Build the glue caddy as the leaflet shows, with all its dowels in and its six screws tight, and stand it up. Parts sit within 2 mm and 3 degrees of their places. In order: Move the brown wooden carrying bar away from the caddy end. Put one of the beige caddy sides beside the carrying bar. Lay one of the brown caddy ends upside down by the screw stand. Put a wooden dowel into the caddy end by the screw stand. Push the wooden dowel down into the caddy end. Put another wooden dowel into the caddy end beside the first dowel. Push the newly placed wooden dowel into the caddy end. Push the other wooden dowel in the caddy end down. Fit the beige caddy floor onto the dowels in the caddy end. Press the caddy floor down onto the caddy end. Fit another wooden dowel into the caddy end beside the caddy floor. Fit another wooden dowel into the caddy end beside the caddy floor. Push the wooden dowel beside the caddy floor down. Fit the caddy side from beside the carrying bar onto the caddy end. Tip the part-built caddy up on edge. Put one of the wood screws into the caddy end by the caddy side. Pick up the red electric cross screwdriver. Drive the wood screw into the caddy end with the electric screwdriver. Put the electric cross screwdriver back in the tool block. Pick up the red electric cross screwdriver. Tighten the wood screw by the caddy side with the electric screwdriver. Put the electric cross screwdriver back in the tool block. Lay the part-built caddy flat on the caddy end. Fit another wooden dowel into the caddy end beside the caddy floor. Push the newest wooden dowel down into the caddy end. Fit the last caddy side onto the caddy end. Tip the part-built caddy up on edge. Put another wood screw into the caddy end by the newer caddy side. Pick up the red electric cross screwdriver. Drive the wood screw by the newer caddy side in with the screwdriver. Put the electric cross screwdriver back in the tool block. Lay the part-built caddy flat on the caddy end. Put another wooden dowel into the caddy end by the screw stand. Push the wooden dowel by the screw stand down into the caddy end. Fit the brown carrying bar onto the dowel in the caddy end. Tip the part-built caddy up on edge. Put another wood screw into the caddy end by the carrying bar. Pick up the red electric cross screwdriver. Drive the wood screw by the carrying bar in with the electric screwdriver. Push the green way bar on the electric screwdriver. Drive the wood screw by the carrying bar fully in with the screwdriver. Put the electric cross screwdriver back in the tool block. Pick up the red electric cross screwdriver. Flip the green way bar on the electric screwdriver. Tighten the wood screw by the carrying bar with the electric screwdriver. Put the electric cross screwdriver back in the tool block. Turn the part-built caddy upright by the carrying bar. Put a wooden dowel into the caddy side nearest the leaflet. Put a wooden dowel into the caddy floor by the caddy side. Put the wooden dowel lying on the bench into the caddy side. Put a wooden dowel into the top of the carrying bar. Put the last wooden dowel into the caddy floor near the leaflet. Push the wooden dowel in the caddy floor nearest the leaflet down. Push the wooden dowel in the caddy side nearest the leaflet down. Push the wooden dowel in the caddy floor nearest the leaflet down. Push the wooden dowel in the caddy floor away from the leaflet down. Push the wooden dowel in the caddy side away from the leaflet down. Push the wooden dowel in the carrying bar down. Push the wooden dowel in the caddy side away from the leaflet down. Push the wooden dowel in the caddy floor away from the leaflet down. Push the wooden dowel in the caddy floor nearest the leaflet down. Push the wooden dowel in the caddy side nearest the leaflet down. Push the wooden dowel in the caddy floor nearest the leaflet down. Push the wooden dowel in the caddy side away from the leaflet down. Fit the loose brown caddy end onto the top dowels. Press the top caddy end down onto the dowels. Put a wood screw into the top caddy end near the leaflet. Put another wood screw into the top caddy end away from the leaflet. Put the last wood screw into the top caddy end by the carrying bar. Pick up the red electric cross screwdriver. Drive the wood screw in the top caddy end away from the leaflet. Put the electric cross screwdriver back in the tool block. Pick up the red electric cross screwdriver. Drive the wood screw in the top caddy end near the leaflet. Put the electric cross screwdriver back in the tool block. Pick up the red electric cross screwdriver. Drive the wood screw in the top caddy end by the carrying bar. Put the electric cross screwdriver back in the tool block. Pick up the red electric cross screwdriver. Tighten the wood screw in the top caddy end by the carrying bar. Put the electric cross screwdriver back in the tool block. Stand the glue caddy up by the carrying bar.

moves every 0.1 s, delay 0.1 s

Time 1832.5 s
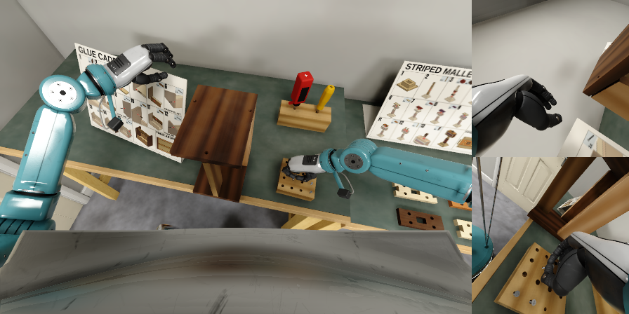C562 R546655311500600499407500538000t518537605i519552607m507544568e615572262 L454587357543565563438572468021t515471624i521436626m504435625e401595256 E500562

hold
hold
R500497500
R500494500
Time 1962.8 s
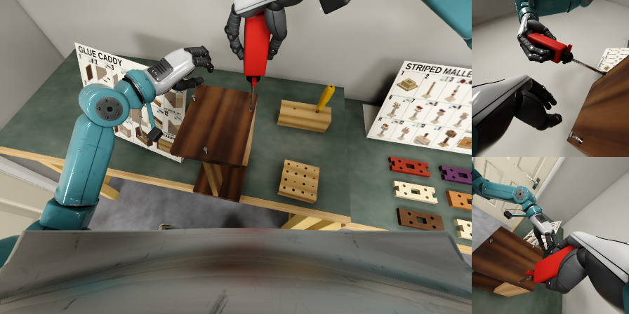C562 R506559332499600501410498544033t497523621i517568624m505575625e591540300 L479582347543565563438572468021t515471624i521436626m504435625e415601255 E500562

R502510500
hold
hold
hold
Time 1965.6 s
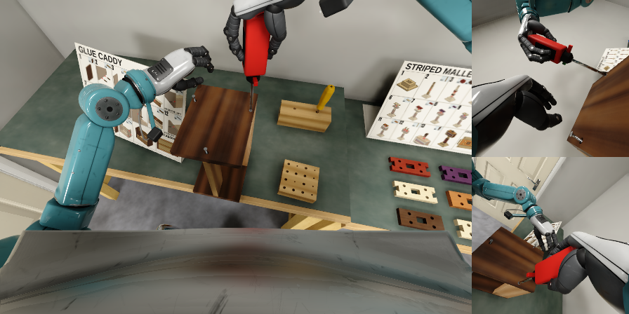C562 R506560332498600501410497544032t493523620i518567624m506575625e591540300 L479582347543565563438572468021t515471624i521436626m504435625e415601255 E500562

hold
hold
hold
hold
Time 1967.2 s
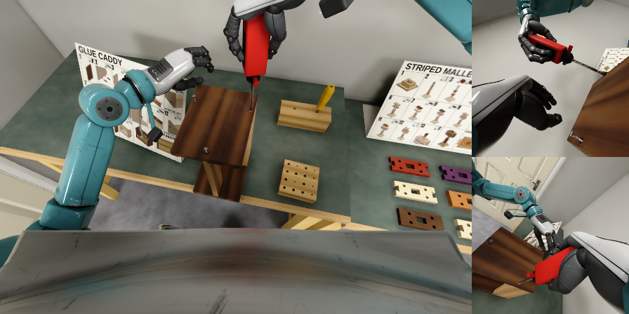C562 R506560332498600501410497543032t492524620i518566623m506575626e592541300 L479582347543565563438572468021t515471624i521436626m504435625e415601255 E500562

hold
hold
hold
hold
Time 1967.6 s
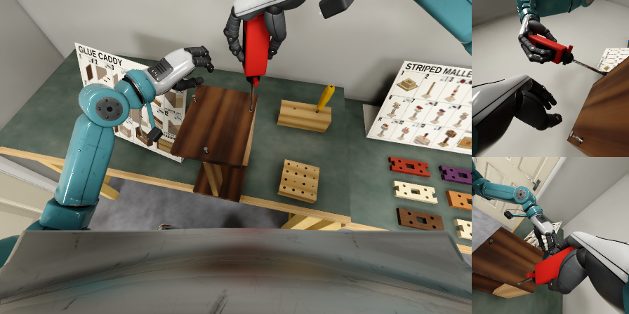C562 R506560332498600501410497543032t492524620i518566623m506575626e592541300 L479582347543565563438572468021t515471624i521436626m504435625e415601255 E500562

hold
R503513501
R503511501
R504509500
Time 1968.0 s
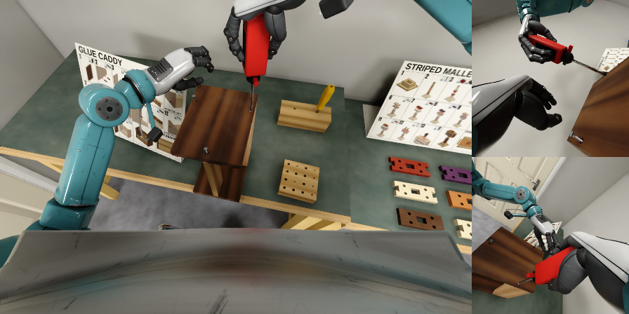C562 R506560332498600501410497544032t492524620i518566623m506575626e591541300 L479582347543565563438572468021t515471624i521436626m504435625e415601255 E500562

R504508500
R503506500
R503505500
R502505500
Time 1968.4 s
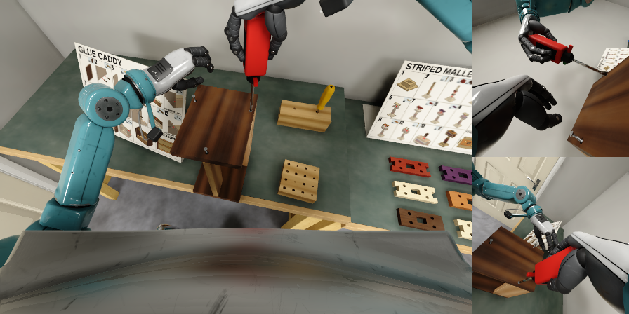C562 R506560332498600501410498544033t494523621i518567624m505575626e591540300 L479582347543565563438572468021t515471624i521436626m504435625e415601255 E500562

Rt522546482i502474490
hold
hold
R501506500
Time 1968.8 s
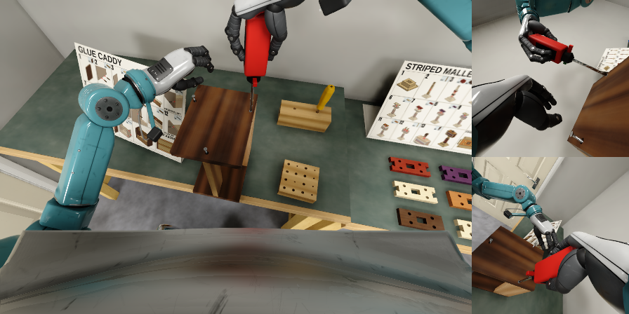C562 R506560332499600501411499545033t496522621i518567624m505575626e591540300 L479582347543565563438572468021t515471624i521436626m504435625e414601255 E500562

R501508500
R502509499t520546482
R502510499
R502511500
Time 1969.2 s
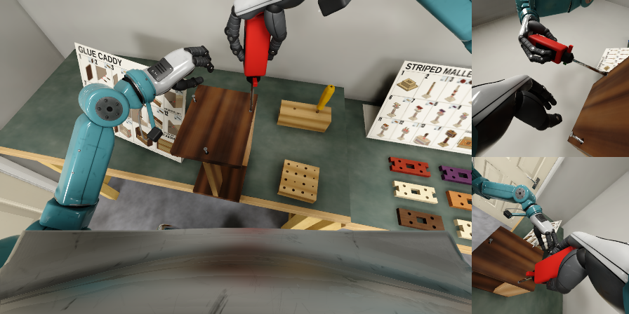C562 R506560332499600501410498545033t495523621i518567624m505575626e591540300 L479582347543565563438572468021t515471624i521436626m504435625e414601255 E500562

R502512500
R502513500t525545482
R502514500
hold
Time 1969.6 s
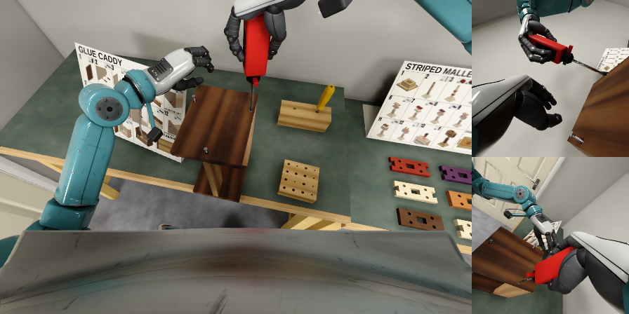C562 R506560332498600501410498544032t493523620i518566624m505575626e591541300 L479582347543565563438572468021t515471624i521436626m504435625e415601255 E500562

hold
hold
hold
hold
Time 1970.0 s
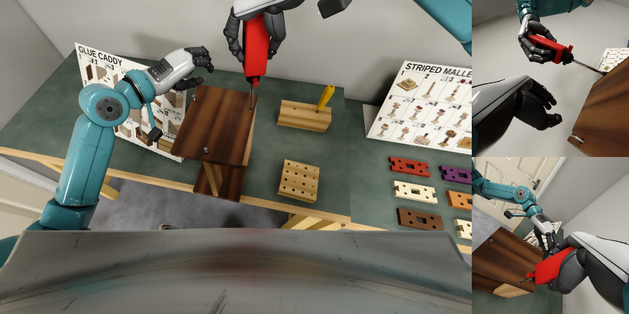C562 R506560332498600501410498544032t492523620i518566624m506575626e591541300 L479582347543565563438572468021t515471624i521436626m504435625e415601255 E500562

hold
hold
hold
hold
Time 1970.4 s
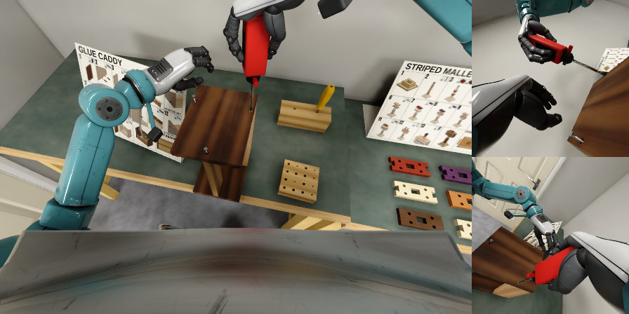C562 R506560332498600501410498543032t492523620i518566624m506575626e591541300 L479582347543565563438572468021t515471624i521436626m504435625e415601255 E500562

hold
hold
hold
R503514500
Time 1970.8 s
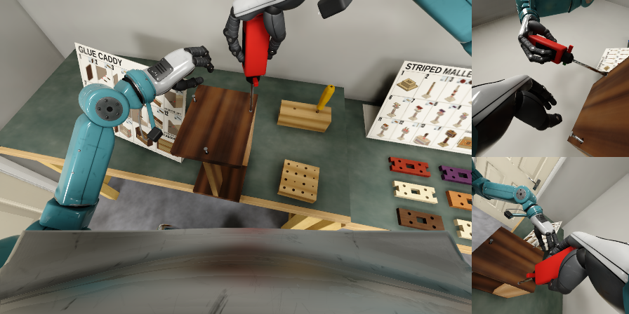C562 R506560332498600501410498544032t492523620i518566624m506575626e591541300 L479582347543565563438572468021t515471624i521436626m504435625e415601255 E500562

R502515500
hold
R503515501
hold
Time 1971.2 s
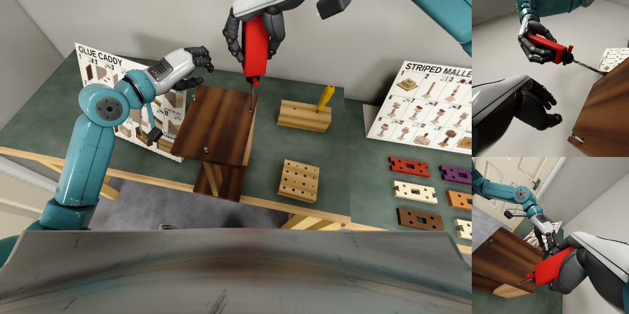C562 R505560332498600501410498544031t491524620i518566624m506575626e591541300 L479582347543565563438572468021t515471624i521436626m504435625e415601255 E500562

hold
hold
hold
hold
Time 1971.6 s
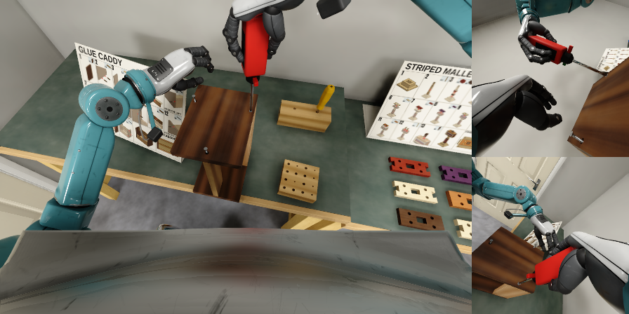C562 R505560332498600501410498543031t491524620i518565624m506575626e591541300 L479582347543565563438572468021t515471624i521436626m504435625e415601255 E500562

hold
hold
hold
hold
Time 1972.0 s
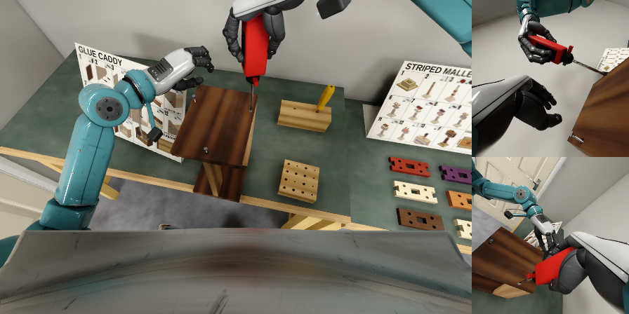C562 R505560332498600501410498543031t491524620i518565623m506575626e591541300 L479582347543565563438572468021t515471624i521436626m504435625e415601255 E500562

R504516500
hold
R504517500
hold
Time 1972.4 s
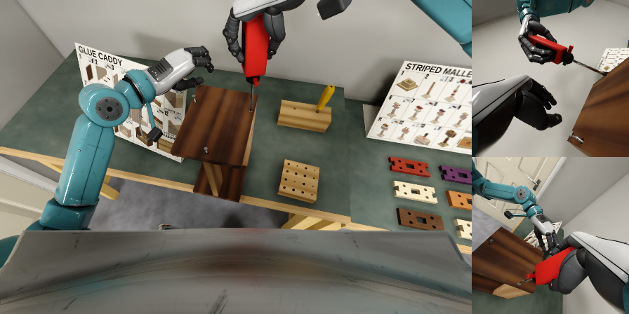C562 R505561332498600502410497543031t491524620i518565623m506575626e591541300 L479582347543565563438572468021t515471624i521436626m504435625e415601255 E500562

hold
hold
hold
hold
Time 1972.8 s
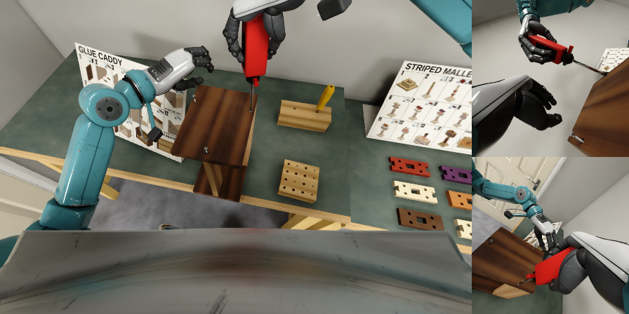C562 R505561332498600502410497543031t491524619i518565623m506575626e591541300 L479582347543565563438572468021t515471624i521436626m504435625e415601255 E500562

hold
hold
hold
hold
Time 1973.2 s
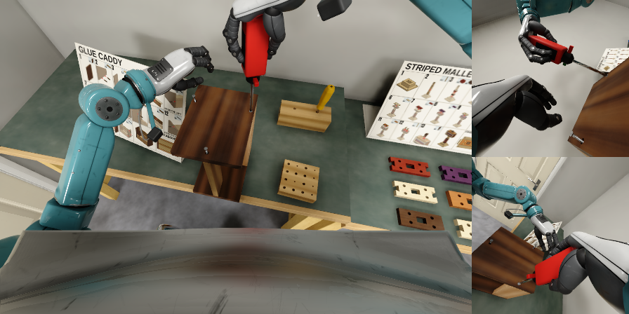C562 R505561332498600502410497543031t491524619i518565623m506575626e591541300 L479582347543565563438572468021t515471624i521436626m504435625e415601255 E500562

hold
hold
hold
R504517501
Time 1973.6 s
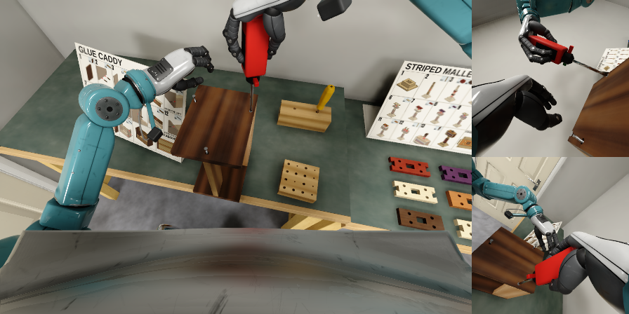C562 R505561332498600502410497543031t491524619i518565623m506575626e591541300 L479582347543565563438572468021t515471624i521436626m504435625e415601255 E500562

hold
hold
hold
hold
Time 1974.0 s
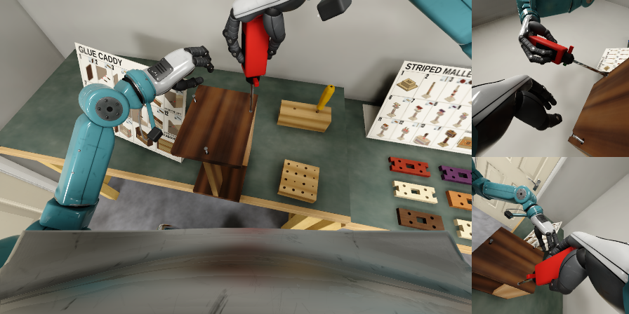C562 R505561332497600502410497543031t490524619i518565623m506575626e591541300 L479582347543565563438572468021t515471624i521436626m504435625e415601255 E500562

hold
R505514500
R505511500
R504509500
R504507500
R504505500
R504503499
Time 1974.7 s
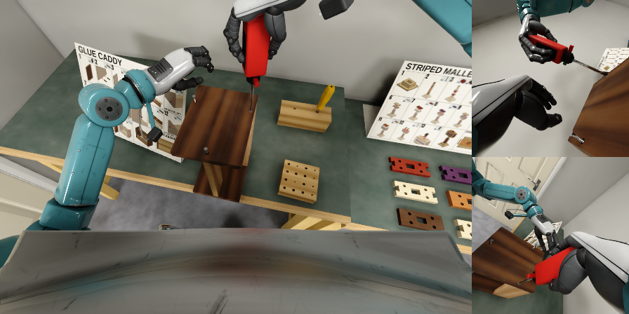C562 R506560331498600501410498543032t492524620i518566624m506575626e592541300 L479582347543565563438572468021t515471624i521436626m504435625e415601255 E500562

R503503499
hold
Rt523545482
hold
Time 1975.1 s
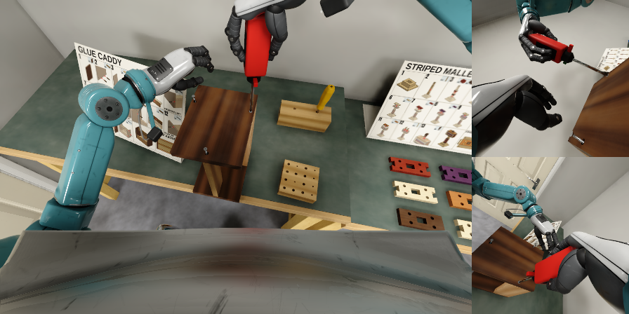C563 R511559333498600501410498544033t496522621i518567624m505575626e596539302 L484580348542565563438572468021t515471624i521436626m504435625e420600256 E500562

Rt519546481i502473489
R500504500
R500503500
R500501499t517546481i499474489 L496501501
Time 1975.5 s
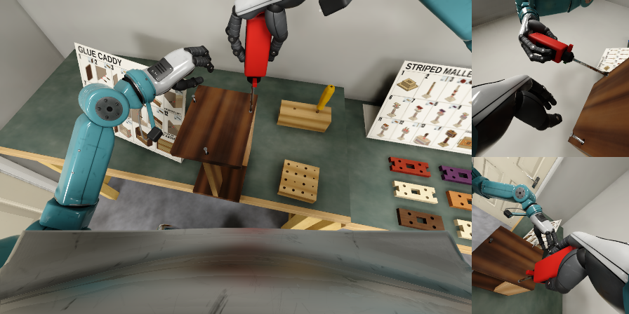C563 R511559333500600501411499545033t497522622i521567624m505575626e596539302 L483581348542565563438572468021t515471624i521436626m504435625e420600256 E500562

R500498499 L491501502
R500494499t515546481 L484500504
R500492500m500481493 L479500506
R501491500 L477500508
